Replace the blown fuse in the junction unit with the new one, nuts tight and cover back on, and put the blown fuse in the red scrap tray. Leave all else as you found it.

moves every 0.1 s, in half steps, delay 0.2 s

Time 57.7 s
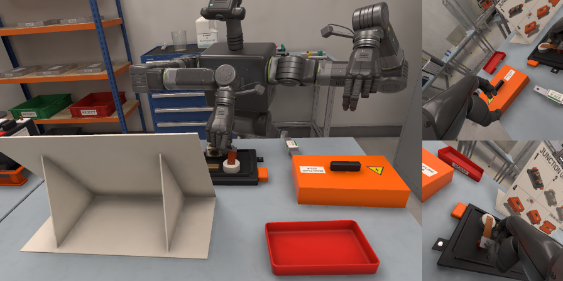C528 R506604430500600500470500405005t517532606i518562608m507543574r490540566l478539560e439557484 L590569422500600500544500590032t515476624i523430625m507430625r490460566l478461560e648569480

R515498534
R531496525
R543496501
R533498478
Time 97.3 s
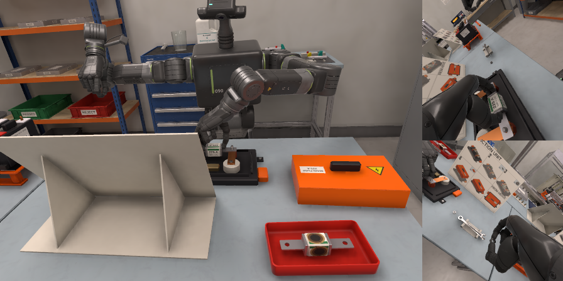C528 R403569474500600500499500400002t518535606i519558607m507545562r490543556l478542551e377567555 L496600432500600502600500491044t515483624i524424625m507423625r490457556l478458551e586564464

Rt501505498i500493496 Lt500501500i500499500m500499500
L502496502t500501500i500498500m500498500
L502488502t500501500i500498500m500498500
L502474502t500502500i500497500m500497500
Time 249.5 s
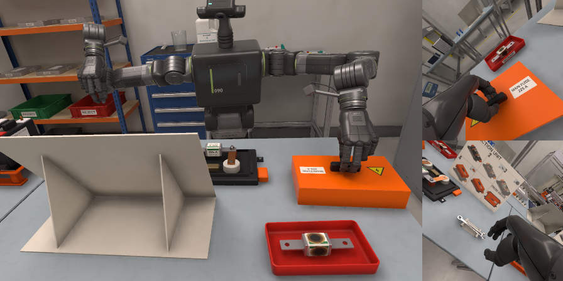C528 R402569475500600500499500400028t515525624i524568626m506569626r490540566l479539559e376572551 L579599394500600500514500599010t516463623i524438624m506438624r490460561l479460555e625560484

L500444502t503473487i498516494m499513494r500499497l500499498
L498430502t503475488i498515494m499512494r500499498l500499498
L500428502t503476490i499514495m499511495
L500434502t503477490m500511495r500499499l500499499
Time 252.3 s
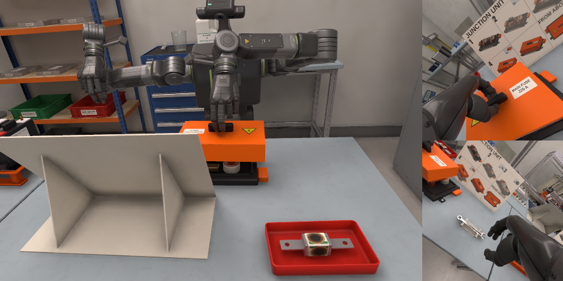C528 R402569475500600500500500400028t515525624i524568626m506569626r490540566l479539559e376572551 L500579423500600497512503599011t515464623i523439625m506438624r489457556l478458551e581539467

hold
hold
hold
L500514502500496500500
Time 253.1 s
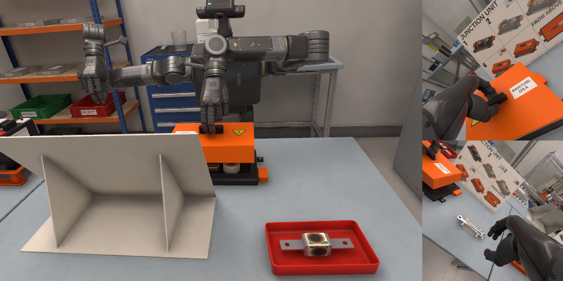C528 R402569475500600500499500400028t515525624i524568626m506569626r490540566l479539559e376572551 L496583425500600497509503600011t515464623i523439625m506438624r489457556l478458551e577541466

L503528504
L503520504
L502516502
hold
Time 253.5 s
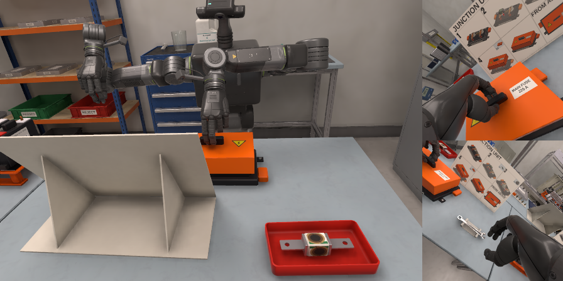C528 R402569475500600500499500400028t515525624i524568626m506569626r490540566l479539559e376572551 L495590425500600498508502600011t515464623i523439625m506438624r489457556l478458551e576545465

hold
L502498502t503480492
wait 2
L502504502t504472487i498515494m499513493
L502510502t505470486i497516494m499514493
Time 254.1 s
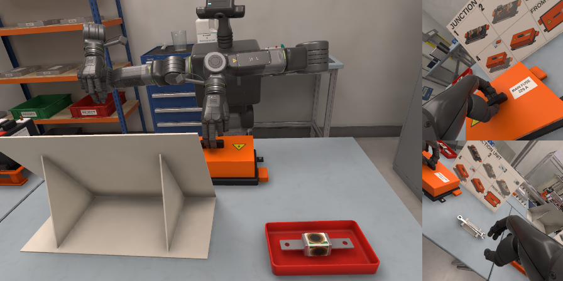C528 R402569475500600500499500400028t515525624i524568626m506569626r490540566l479539559e376572551 L495593425500600498508502600011t515464623i523439625m506438624r489457556l478458551e577546464

L502514502t505469485i497518493m499516493
L502520502
L502524502
L502526502
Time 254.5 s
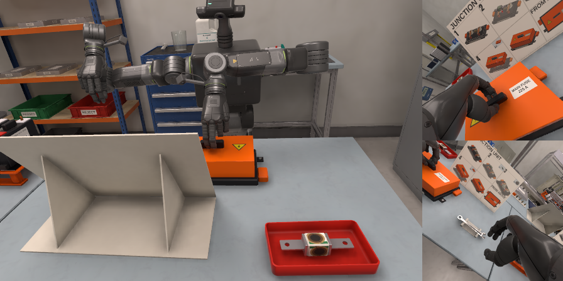C528 R402569475500600500499500400028t515525624i524568626m506569626r490540566l479539559e376572551 L495593425500600497508503600010t515464623i523439625m506439624r489457556l478458551e577547464

L502528502t504469485i498517494
L502530502
hold
hold
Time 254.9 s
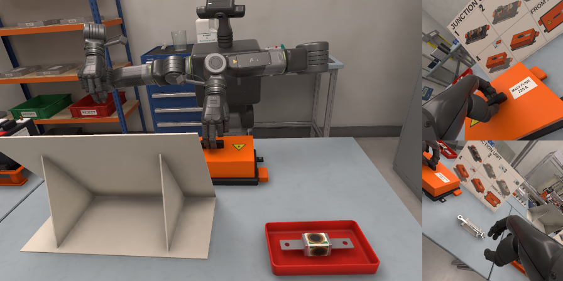C528 R402569476500600500500500400028t515525624i524568626m506569626r490540566l479539559e376572551 L495594425499600496508504600009t515464623i524439625m506439624r489457556l478458551e577547464

L502518500
L502508500e496494501
L502500500
L502496502t503475489i497513495m499512495
L502496502t501491497i499504498m500504498
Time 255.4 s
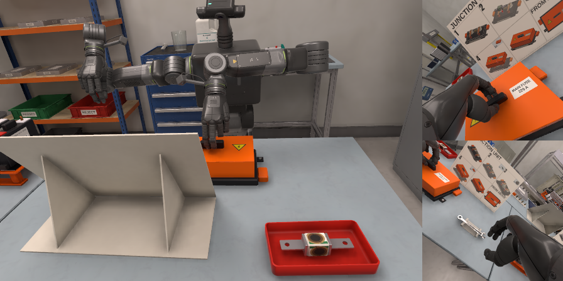C528 R402569475500600500499500400028t515525624i524568626m506569626r490540566l479539559e376572551 L495594425500600497508503600010t515464623i525439625m506439624r489457556l478458551e577547464

Lt500500499i500499500m500499500
Lt500501500i501499500m500499500
Lt500501500i500498500m500498500
Lt500501500i500498500m500498500
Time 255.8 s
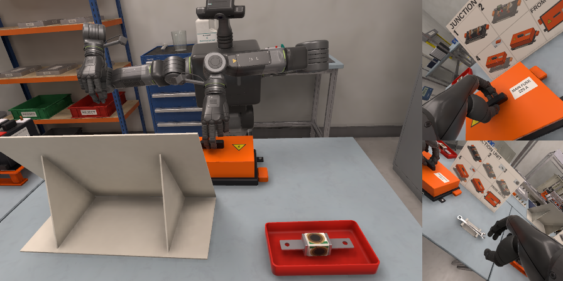C528 R402569475500600500499500400028t515525624i524568626m506569626r490540566l479539559e376572551 L495593425500600498508502600013t515466623i524438625m506437625r489457556l478458551e577546464

Lt500506500i500495500m500494500r500501501l500501501
Lt500512500i500492500m500491500r500501502
Lm500494500r500502506l500501504
Li499496500r500501504l501503505
L502492502t500503501i499497501m500498501l501502505
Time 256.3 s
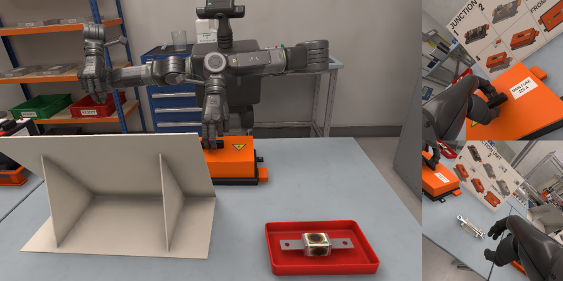C528 R402569475500600500499500400028t515525624i524568626m506569626r490540566l479539559e376572551 L495593425500600498508502600026t515473624i525432625m506431625r490458557l478459552e577546464

L502466502t500507501i500492501m500493501r500500502l501501504
L507438505t500502500i500497500m500497500
L528420519t500506500i500494500m500493500r500500502
L554422536t500510500i500490500m500490500r500500502l500500501
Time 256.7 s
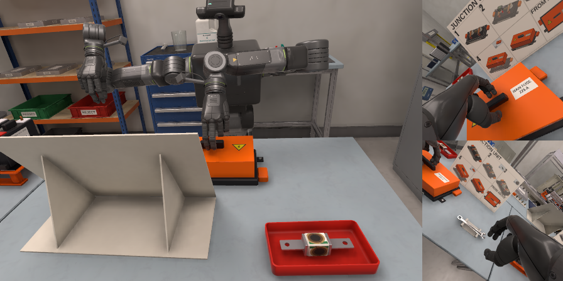C528 R402569475500600500499500400028t515525624i524568626m506569626r490540566l479539559e376572551 L496591425500600498508502600040t515481624i524426626m506426625r490459561l478461557e577545465

L580438551t500516500i500485500m500485500r500500502e575464528
L592458561t500514500i500487499m500487500r500500502
L599470564
L601474565r500500501
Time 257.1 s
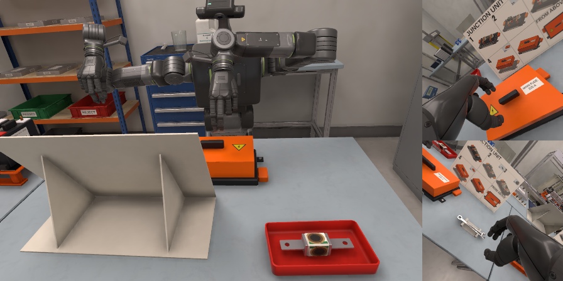C528 R402569475500600500499500400028t515525624i524568626m506569626r490540566l479539559e376572551 L504577430500600497508503600063t515492624i524414626m506414626r490459564l478461559e585538468

L599474564i500499500
L599474565
L599472564e589498557
L599474564e589502564
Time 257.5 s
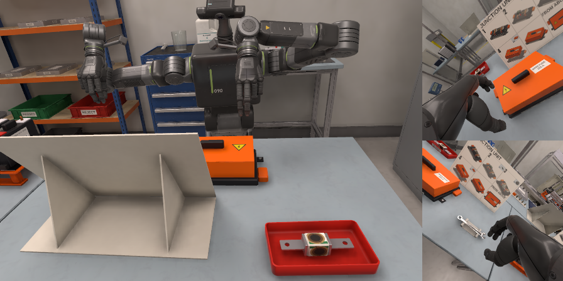C528 R402569475500600500500500400028t515525624i524568626m506569626r490540566l479539559e376572551 L521573441500600497508503600079t515501624i524406625m506406625r490459565l478461559e604537475

L587476556e576502562
L573482546
L542488526
L518496511
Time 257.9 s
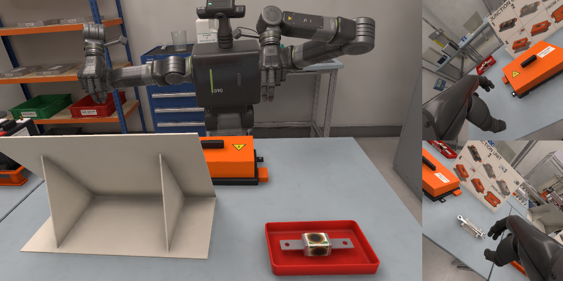C528 R402569475500600500500500400028t515525624i524568626m506569626r490540566l479539559e376572551 L541567454500600497508503600080t515501624i524406625m506406625r490459566l478461559e621537487

hold
hold
hold
L502498502
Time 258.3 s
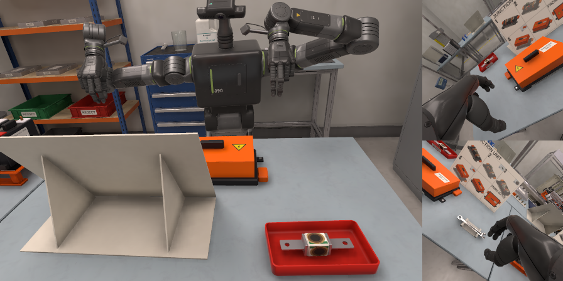C528 R402569475500600500499500400028t515525624i524568626m506569626r490540566l479539559e376572551 L547566457500600497508503600080t515501624i524406625m506406625r490459565l478461559e626538491

hold
hold
hold
hold
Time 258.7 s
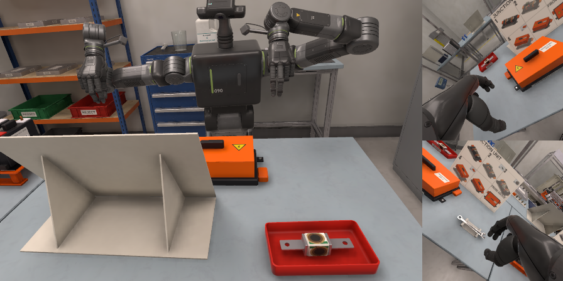C528 R402569475500600500499500400028t515525624i524568626m506569626r490540566l479539559e376572551 L547566457500600498508502600080t515501624i524406625m506406625r490459565l478461559e625538491

hold
hold
hold
hold
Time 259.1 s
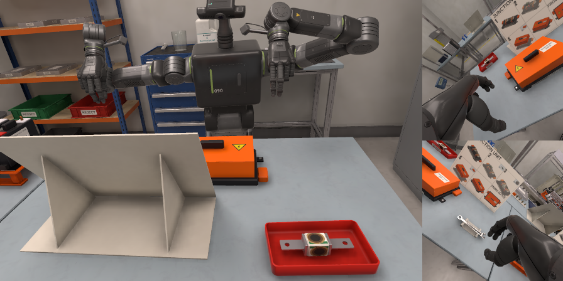C528 R402569475500600500499500400028t515525624i524568626m506569626r490540566l479539559e376572551 L547566457500600498508502600080t515501624i524406625m506406625r490459566l478461559e625538491

done
